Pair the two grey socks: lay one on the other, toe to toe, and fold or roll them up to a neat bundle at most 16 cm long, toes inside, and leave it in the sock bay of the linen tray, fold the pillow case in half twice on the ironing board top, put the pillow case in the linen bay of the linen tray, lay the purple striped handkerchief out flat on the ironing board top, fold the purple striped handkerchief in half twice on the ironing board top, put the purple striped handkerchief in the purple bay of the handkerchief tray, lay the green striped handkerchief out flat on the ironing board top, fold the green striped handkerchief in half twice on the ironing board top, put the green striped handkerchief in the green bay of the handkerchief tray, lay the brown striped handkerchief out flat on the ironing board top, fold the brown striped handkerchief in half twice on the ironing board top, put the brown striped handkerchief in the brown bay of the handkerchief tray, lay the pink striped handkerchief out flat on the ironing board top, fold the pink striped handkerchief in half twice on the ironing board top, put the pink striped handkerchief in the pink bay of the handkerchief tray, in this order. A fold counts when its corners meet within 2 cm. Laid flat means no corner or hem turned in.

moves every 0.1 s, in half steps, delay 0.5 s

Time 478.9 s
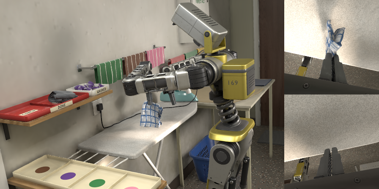C514 R536639735517598488553501585004e596574758 L499620688504600508546491588003e480576614

hold
hold
hold
hold
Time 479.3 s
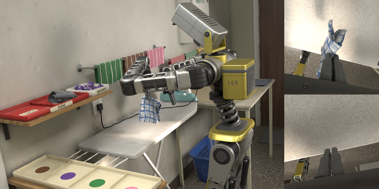C514 R536639735517598488553501585004e596574758 L497612684506599512542486590003e478574608

hold
hold
hold
hold
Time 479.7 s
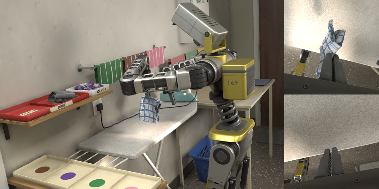C514 R536639735517598488553501585004e596574758 L497612683506599512542486590003e478574608

hold
hold
hold
hold
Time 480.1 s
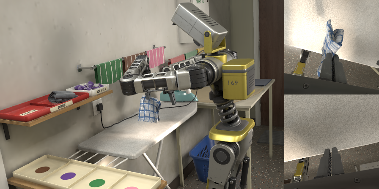C514 R536639735517598488553501585004e596574758 L497612683506599512542486590003e478574608

hold
hold
hold
hold
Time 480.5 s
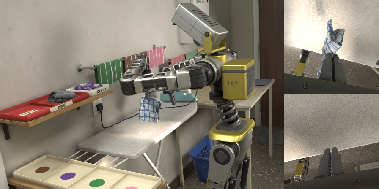C514 R536639735517598488553501585004e596574758 L497612683506599512542486590003e478574608

hold
hold
hold
hold
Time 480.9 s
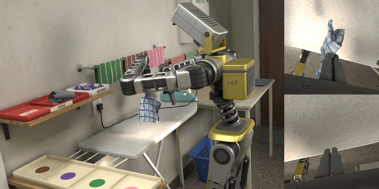C514 R536639735517598488553501585004e596574758 L497612683506599512542486590003e478574608

hold
hold
hold
hold
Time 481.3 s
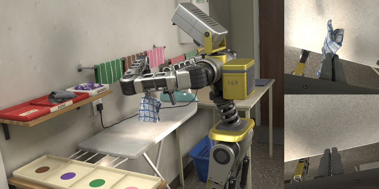C514 R536639735517598488553501585004e596574758 L497612683506599512542486590003e478574608

hold
hold
B503500500
B513500500
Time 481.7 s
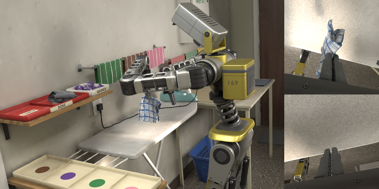C514 R536639735517598488553501585004e596574758 L497612683506599512542486590003e478574608

B526500500
B532500499
B526500499
hold
hold
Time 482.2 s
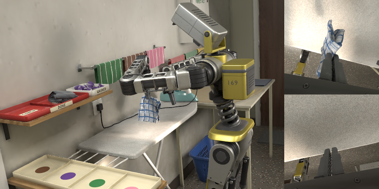C514 R535639736517598489553501585004e594574759 L496612684505599513542486590003e476574609

hold
hold
hold
hold
